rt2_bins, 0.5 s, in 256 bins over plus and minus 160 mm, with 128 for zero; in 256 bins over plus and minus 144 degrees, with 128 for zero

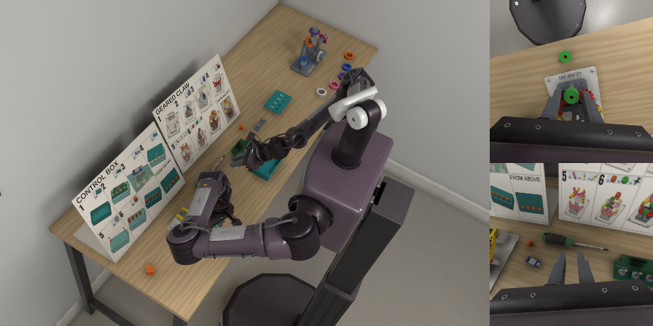R 434 -215 117, 69 17 -71, 23 -97 -1, 19. L 363 57 84, 0 0 -100, 37 93 0, 35. Base. Camera 35 915 1674, 18 -58 -79, -88 -45 13

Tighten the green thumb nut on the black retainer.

0 128 128 128 128 128 128 212 128 127 128 128 128 83 255 128 128 128
